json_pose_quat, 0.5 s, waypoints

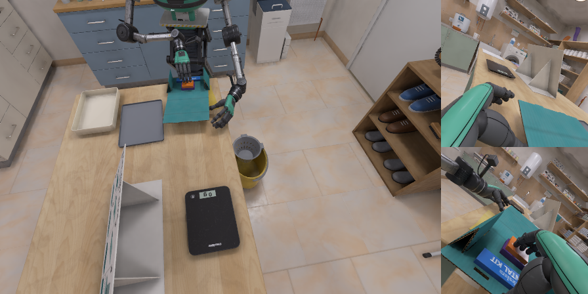R 418 91 907, 41 13 -90, 86 27 43, 92, tips 16 -8 124, 21 98 125, 4 100 125, -12 98 122, -28 96 106. L 687 247 918, 44 -83 -34, -90 -37 -24, 96, tips 14 12 123, 21 -104 125, 4 -107 125, -13 -107 121, -28 -105 102. Base. Camera 1340 374 1657, -55 -7 -83, -10 99 -2
{"right": {"position": [0.418, 0.091, 0.907], "rotation": [0.129, 0.577, 0.787, 0.177], "gripper": 0.092, "thumb": [0.016, -0.008, 0.124], "index": [0.021, 0.098, 0.125], "middle": [0.004, 0.100, 0.125], "ring": [-0.012, 0.098, 0.122], "little": [-0.028, 0.096, 0.106]}, "left": {"position": [0.687, 0.247, 0.918], "rotation": [0.231, 0.640, -0.511, 0.526], "gripper": 0.096, "thumb": [0.014, 0.012, 0.123], "index": [0.021, -0.104, 0.125], "middle": [0.004, -0.107, 0.125], "ring": [-0.013, -0.107, 0.121], "little": [-0.028, -0.105, 0.102]}, "base": [0.000, 0.000, 0.000]}

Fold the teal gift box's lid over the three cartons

{"right": {"position": [0.435, 0.094, 0.897], "rotation": [0.110, 0.581, 0.792, 0.151], "gripper": 0.077, "thumb": [0.014, 0.000, 0.124], "index": [0.021, 0.098, 0.126], "middle": [0.004, 0.097, 0.126], "ring": [-0.012, 0.099, 0.122]}, "left": {"position": [0.700, 0.251, 0.931], "rotation": [0.235, 0.648, -0.516, 0.509], "thumb": [0.017, 0.016, 0.120], "index": [0.021, -0.106, 0.124]}}
